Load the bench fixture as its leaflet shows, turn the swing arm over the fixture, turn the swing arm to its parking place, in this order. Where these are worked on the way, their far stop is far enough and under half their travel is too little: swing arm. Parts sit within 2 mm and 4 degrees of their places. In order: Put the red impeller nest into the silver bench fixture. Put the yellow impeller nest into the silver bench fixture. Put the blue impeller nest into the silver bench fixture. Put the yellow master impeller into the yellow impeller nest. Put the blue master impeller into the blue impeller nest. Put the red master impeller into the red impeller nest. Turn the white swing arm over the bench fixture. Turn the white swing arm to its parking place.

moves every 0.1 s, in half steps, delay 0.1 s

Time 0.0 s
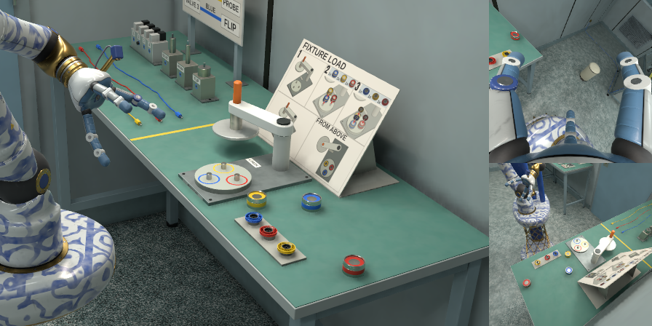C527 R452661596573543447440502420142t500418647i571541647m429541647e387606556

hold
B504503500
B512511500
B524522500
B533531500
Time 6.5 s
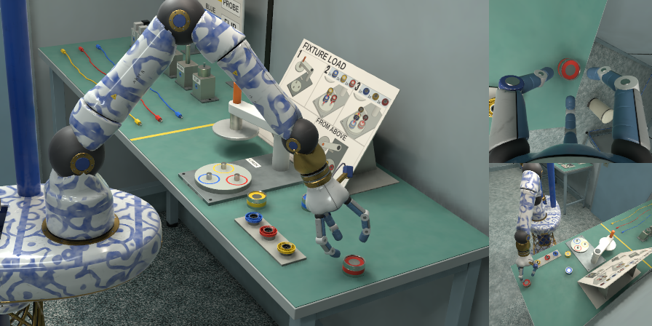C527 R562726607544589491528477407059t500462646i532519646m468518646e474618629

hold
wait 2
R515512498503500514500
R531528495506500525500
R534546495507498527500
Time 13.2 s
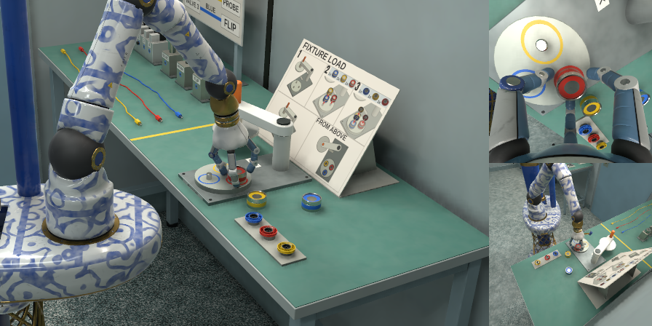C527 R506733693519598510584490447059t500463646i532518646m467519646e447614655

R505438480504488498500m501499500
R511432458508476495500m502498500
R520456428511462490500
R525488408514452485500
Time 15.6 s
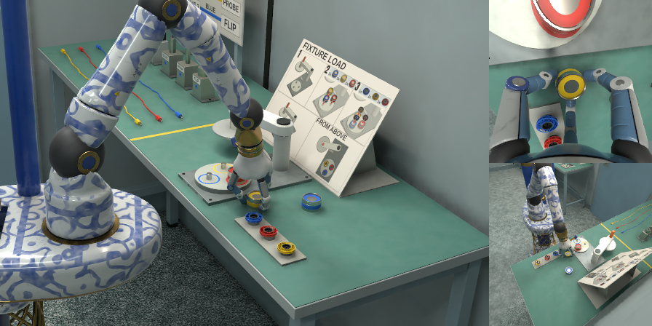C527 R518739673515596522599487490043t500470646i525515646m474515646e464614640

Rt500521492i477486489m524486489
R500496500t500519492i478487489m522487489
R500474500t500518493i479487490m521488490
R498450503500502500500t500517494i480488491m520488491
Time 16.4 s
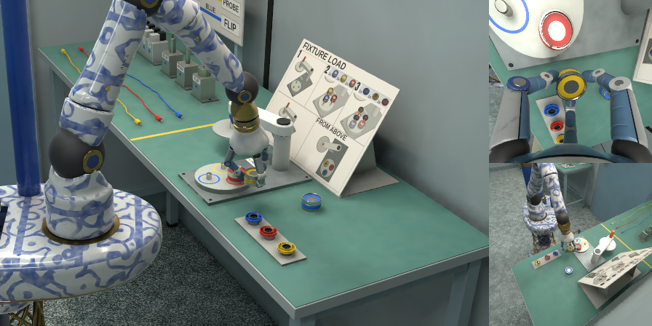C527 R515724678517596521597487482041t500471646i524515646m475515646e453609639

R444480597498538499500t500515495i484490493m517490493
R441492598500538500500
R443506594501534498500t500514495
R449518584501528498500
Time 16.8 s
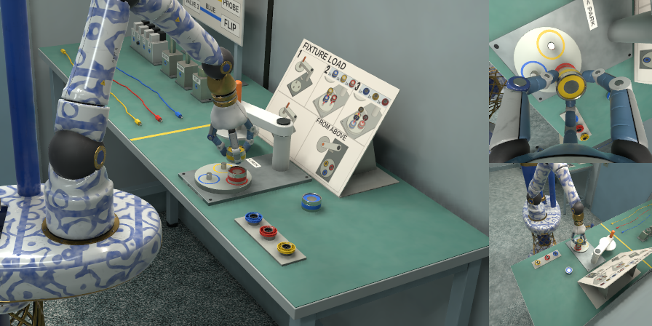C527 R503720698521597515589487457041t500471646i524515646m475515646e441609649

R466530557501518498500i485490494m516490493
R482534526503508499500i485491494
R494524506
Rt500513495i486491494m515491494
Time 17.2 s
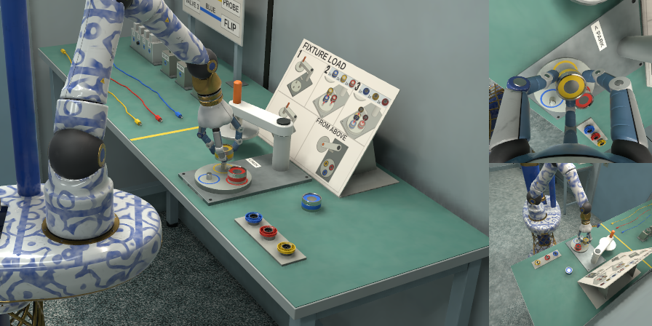C527 R497726708523596513584487447042t500471646i525515646m475515646e436614659

R500500500500500500500
hold
hold
hold
R503508499499500506500
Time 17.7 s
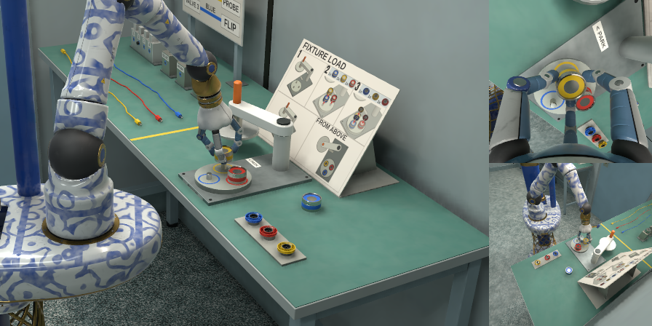C527 R497727708524596513584487447042t500471646i525515646m475515646e436614660

R504516500498500511500
R504522500
R500520500
R498520499500500500500
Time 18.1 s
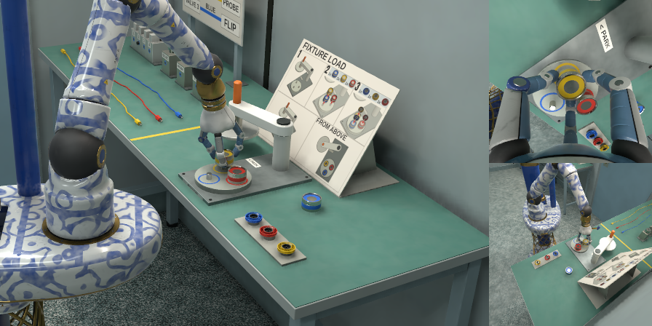C527 R498730708519597512584490447042t500471646i525515646m475515646e439616661

R500520500
R500510500
hold
hold
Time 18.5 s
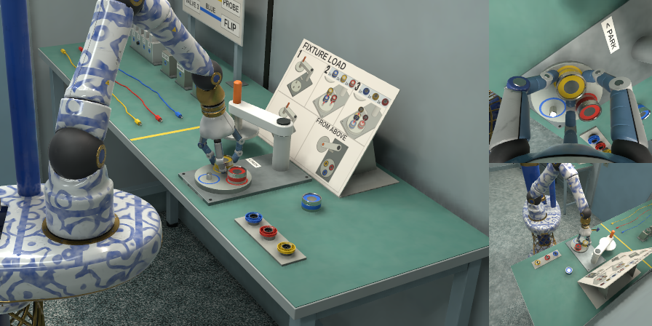C527 R498733708519597512584490447042t500471646i525515646m475515646e440617663

Rt500510497i489493496m512492496
Rt500504499i496498499m504497499
Rt500499500i501500500m499500500
Rt500499500i501501500m499501500
Rt500498500i501501500m499501500
Rt500498500i502501500m498501500
Rt500494500i505503500m495503500
Rm494503500
Rt500495500i504502500m493503500
R500496500t500497500m494503500
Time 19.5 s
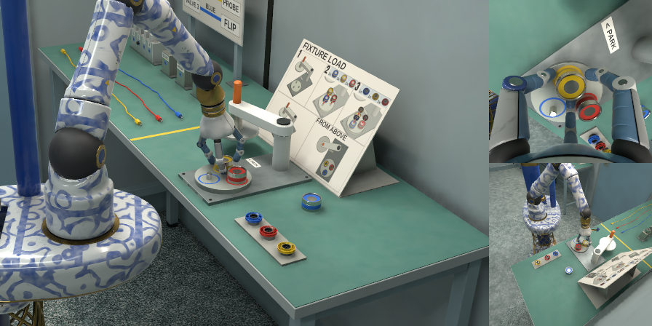C527 R498733708519597512584490447054t500465646i530518646m470518646e440617663

R500478500t500498500
R504458498m499501500
R519442484501500498500t500501500m501499500
R539440465500502496500t500501500m502499500
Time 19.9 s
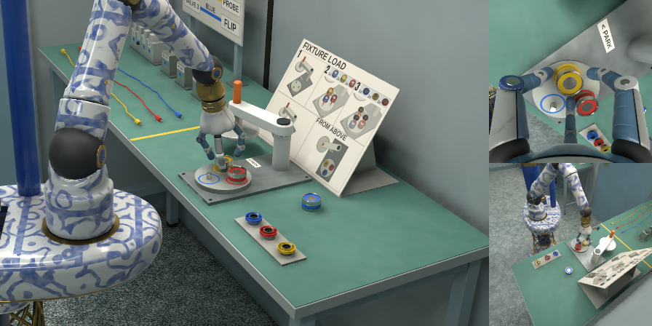C527 R498729708519597512584490447061t500462647i532519646m465520646e439615661

R560456450501502494500
R571476440503504490500
R577492434504504489500i501500500
R579500431504504489500
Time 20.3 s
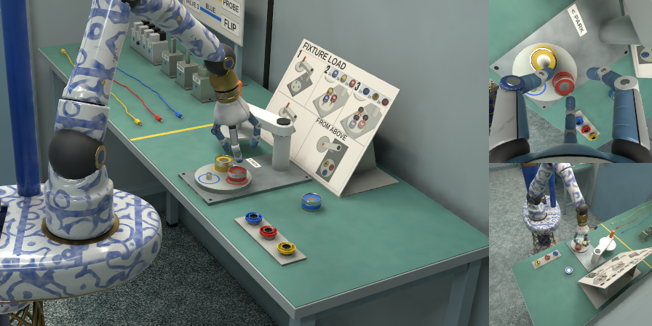C527 R509720699524596513583487446059t500463647i532519646m467519646e441611653

R579506431504504489500
R578510433506504487500
R577512434506504487500
R579514435504504489500
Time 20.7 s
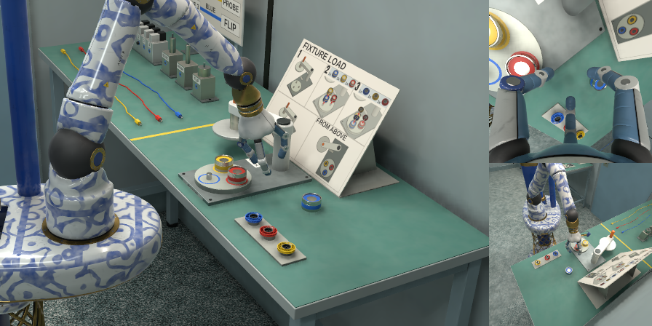C527 R526720684532593516580482443059t500463647i533519646m467519646e449611648

R576518440505502491500
R569522448505502491500
R550526467
R531526488
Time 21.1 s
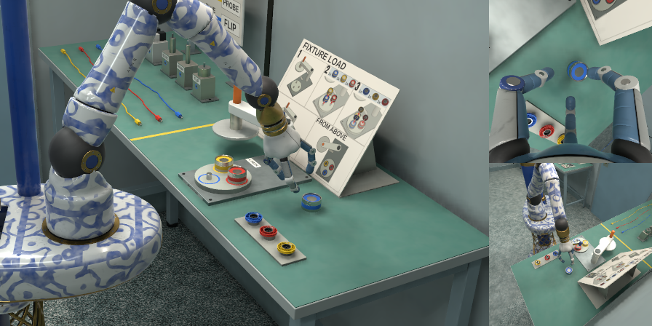C527 R542724672539590518577479440059t500463647i533519646m467519646e461613642

R514518499
hold
hold
hold
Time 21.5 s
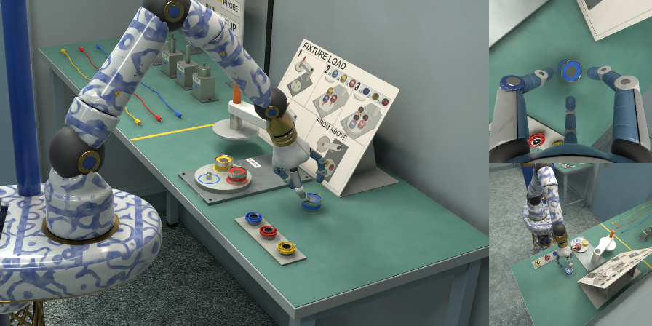C527 R546728670539590518577479440059t500463647i533519646m467519646e466616641

R500500500
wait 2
R513508506494500510500
R525520513490500520500
R527536514488500523500e537550548
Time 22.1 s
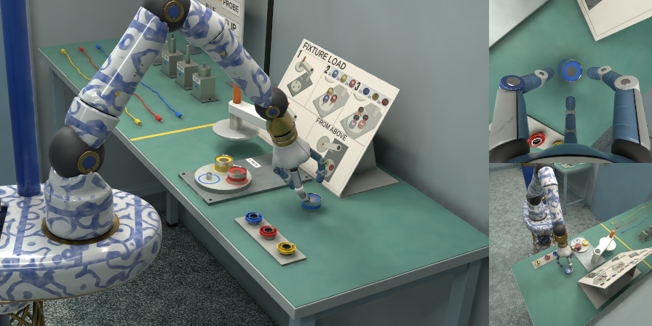C527 R547728670537591517578480440059t500463647i533519646m467519646e466617643

R519544507490500520500t500503500i498499500m501499500e536552541
R510540503494500513500t500505500i493496500m506496500e528538524
R503530502498500503500i496498500m508495500
R500516500t500505500i496498500m503498500
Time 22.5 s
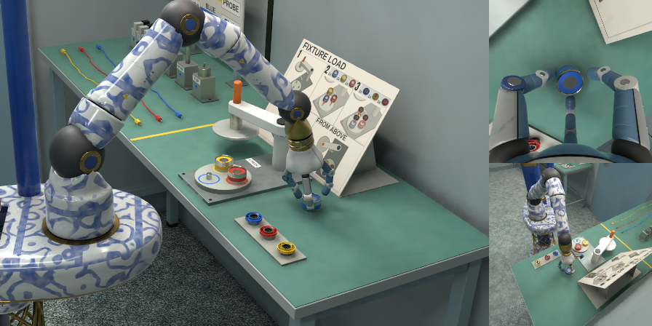C527 R551737672524597511580487442055t500465646i531518646m468518646e474627651

Rt500505500i496498500m503498500
Rt500502500m502499500
Rt500510496i487492495m514492495
Rt500518493i477487489m523487490
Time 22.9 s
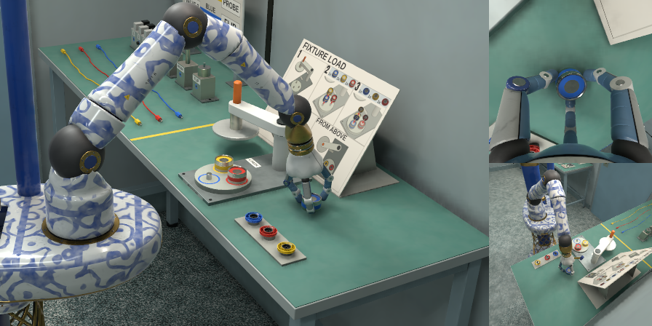C527 R551739672524596511580487442045t500470647i527515647m473515646e474628651

Rt500520492i475485487m525486488
R500496500t500518493i477487489m523487489
R500476500t500517493i479488490m522488490
R497450501t500516494i480489491m521488491
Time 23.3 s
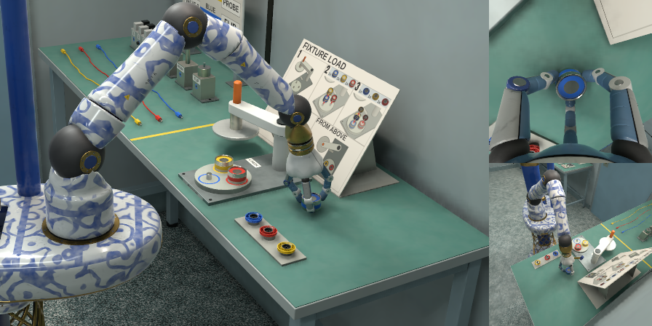C527 R551738672524596511580487442041t500471646i525514646m475514646e474628651

R480426506500498500500t500515494i481490491m520489491
R460416513m519489491
R430432523500496500500t500514494i482490492
R407458530
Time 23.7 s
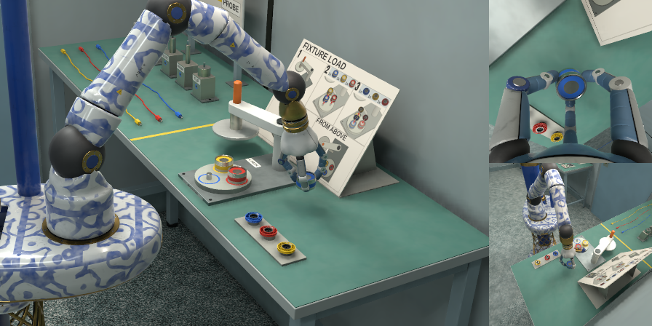C527 R545723674524596511581486442041t500471646i525514646m475514646e466620649

R395480535499494502500t500514495
R391492537499494502500
R390498536497494501500t500515494i481489491m520489490
R390498536497494501500
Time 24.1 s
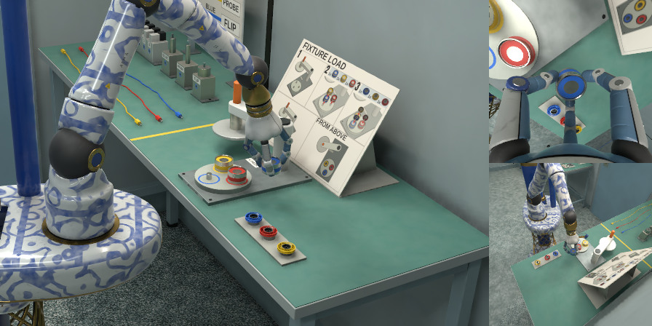C527 R523720682524596512583486446042t500471646i525514646m475514646e451611647

R390498536499494502500
R392500536499496502500
R396508533499496502500
R405518529499496502500
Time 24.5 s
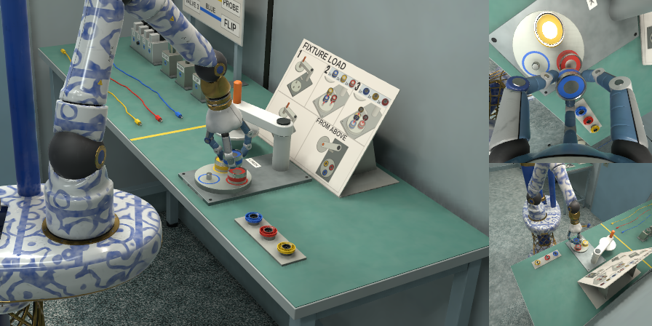C527 R500720690523596512585486449041t500471646i525514646m475514646e438607645

R435530519
R469536509
R492526502
hold
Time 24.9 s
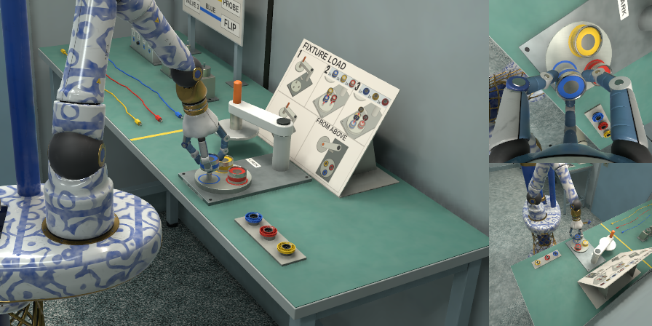C527 R489726693523597512586486450041t500471646i525514645m475514646e433607647

hold
R500498500
hold
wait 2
R502508501498500503500
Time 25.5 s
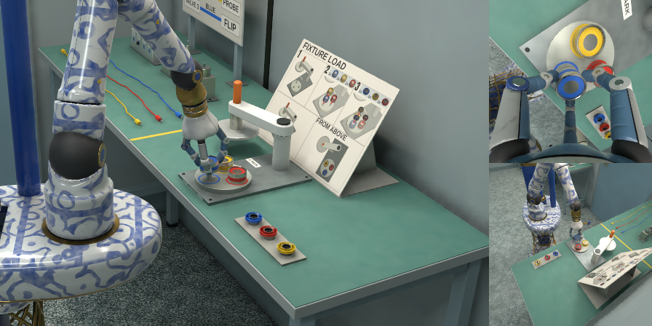C527 R488727693522597512586487450041t500471646i525514645m475514646e433607648

R503518502498500508500
R503522502
R502520501
R498520499t500516494m520488490
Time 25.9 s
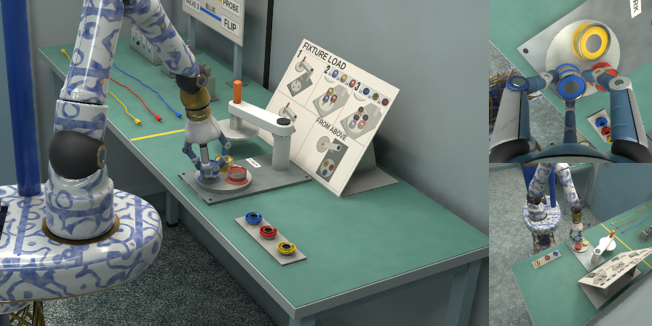C527 R489730694519598511586489450041t500471646i525514645m475514645e436609651

R500522500t500517493i479489490m522487489
R500510500i478488490m522486489
R500502500500498500500
hold
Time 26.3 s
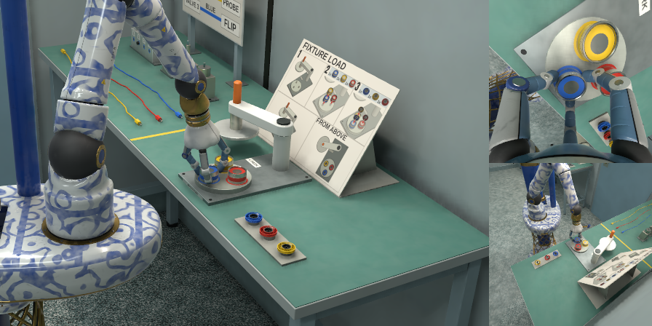C527 R489734694519598511586489450041t500471646i525514645m475514645e437610653

hold
Rt500513495i484491493m518490492
R500498500t500505499i494497498m506496498
Rt500499500i501500500m499500500
Rt500499500i501501500m499501500
Rt500498500i501501500m499501500
Rt500498500i502501500m499501500
Rt500495500i505503500m496502500
Ri505503500m496503500
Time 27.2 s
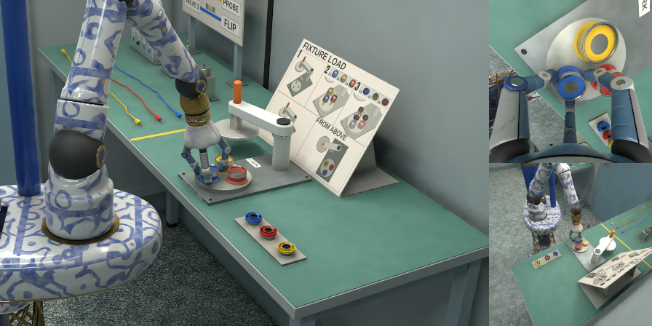C527 R489733694519598511587489451048t500468646i527516646m472515646e438610653

Rt500496500
R500496500t500500501i500500501m500501501
R500478500
R502458497
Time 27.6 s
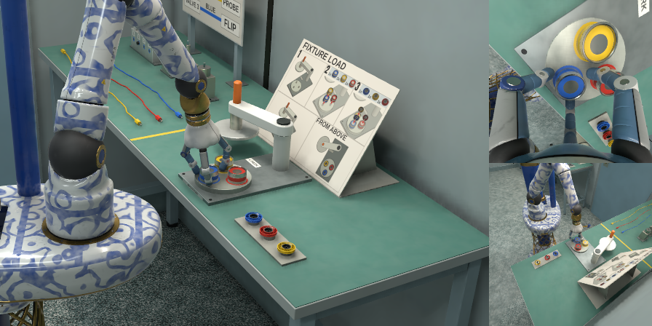C527 R489733694519598511586489451056t500464647i531518646m468518646e437610653

R513442475t500501500
R526440448501502498500
R536454424502502497500
R542474411501502494500
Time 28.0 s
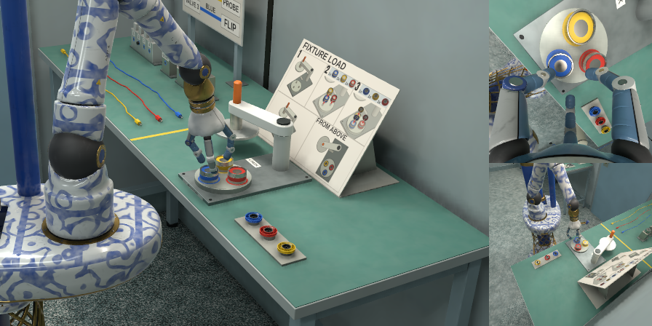C527 R492721686520597512586489451054t500465647i530517647m469517647e435605643

R545486406501502494500
R546492404501500494500
R547498402504500493500
R546502404504502493500
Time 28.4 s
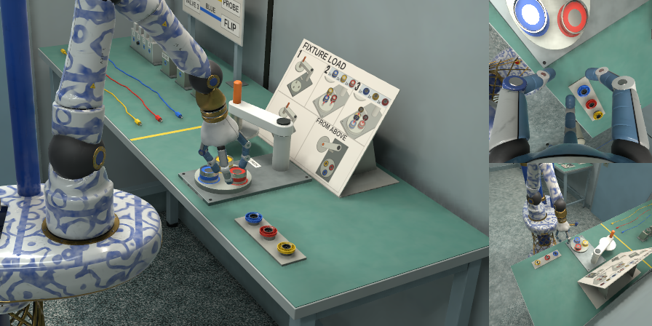C527 R502718666524596514585486450054t500465647i530517647m469517647e436602630

R546504404502502492500
R546504404502502492500
R546506404502502492500
R547508402503502495500
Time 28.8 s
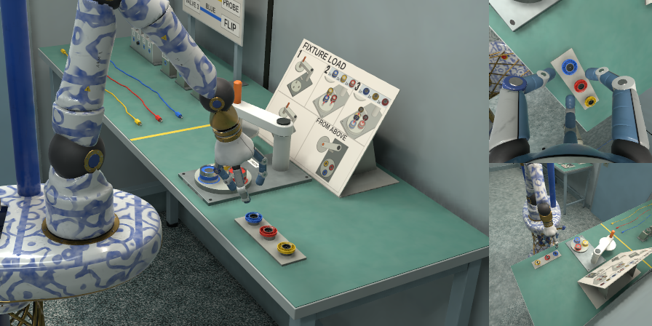C527 R511719646529594517584483448054t500465647i530517647m469517647e438601623

R548510405503500495500
R548510405502500492500e540510491
R546514411501500494500
R545518422500500496500
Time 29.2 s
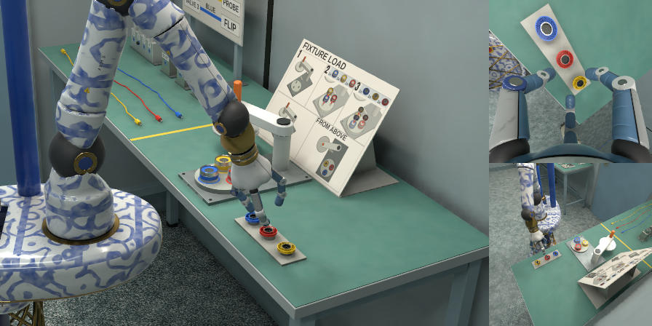C527 R521721626534592520583481447054t500465647i530517647m469517647e446602620

R535526446
R523528474499500497500
R510518495
hold
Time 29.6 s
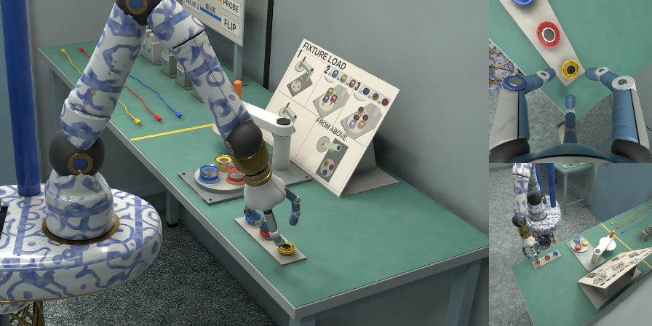C527 R528726616535592520583480447054t500465647i530517647m469517647e456606619

R500498500
hold
hold
hold
R508504507496500511500
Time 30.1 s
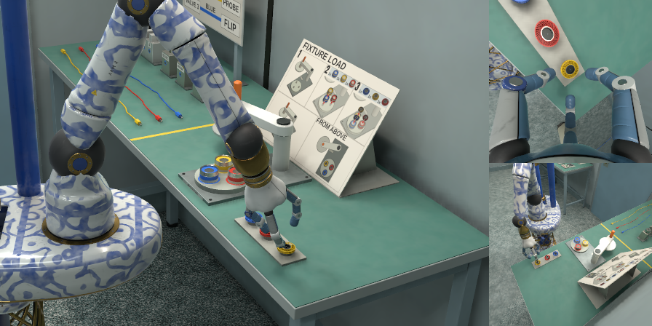C527 R528726616535591520582479447054t500465647i530517647m469517647e457606619

R516510512488500523500
R523518516481500535500
R522522513475502541500
R518528509476502537500
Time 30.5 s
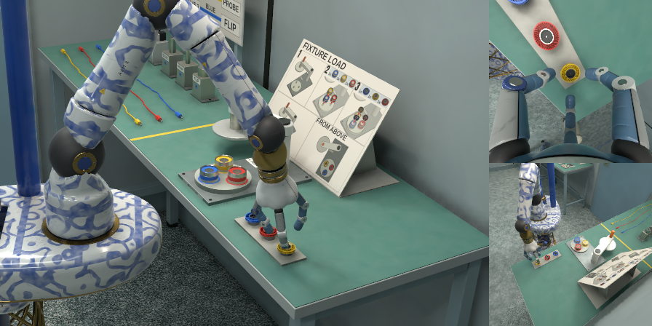C527 R531729619517598511585491449054t500465647i530517647m469517647e463610627

R512534507482500526500t500503500i497498500m503499500
R505536503491500515500t500506500i495497500m505498500
R501532503m505497500
R500518500t500506500i495497500m505497500
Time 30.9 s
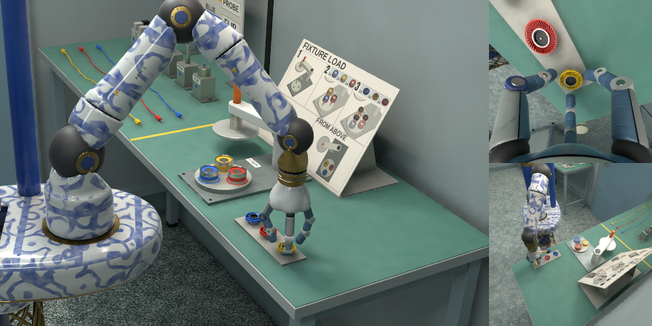C527 R533736619500600500586500449047t500469647i527516647m472516647e473621639

Rt500505500i496498500m504497500
Rt500504499i495497499m504498499
Rt500510496i488493495m512493495
hold
